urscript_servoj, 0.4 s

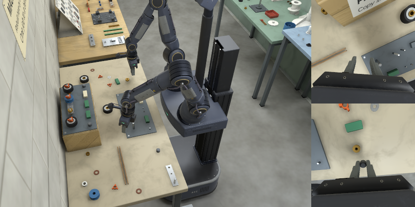R joints -4 12 -28 131 -25 32 -2, 299 -320 48, 1 -1 -100, 0 -100 1, 19. L joints -6 25 3 113 -27 39 -3, 440 163 87, 13 -9 -99, -51 -86 1, 41. Torso joints 530. Camera 551 1184 1304, -18 -68 -71, -97 26 0
servoj([-0.0782, 0.2026, -0.4939, 2.2950, -0.4406, 0.5621, -0.0369]) # right
rq_move(212) # right
servoj([-0.0966, 0.4353, 0.0467, 1.9722, -0.4773, 0.6886, -0.0518]) # left
rq_move(159) # left
set_torso([0.530])

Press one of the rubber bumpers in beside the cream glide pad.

servoj([-0.4001, 0.2684, -0.4057, 2.3769, -0.4728, 0.5652, 0.4175]) # right
rq_move(255) # right
servoj([0.2002, 0.5859, 0.1868, 1.6796, -0.3894, 0.7343, -0.6241]) # left
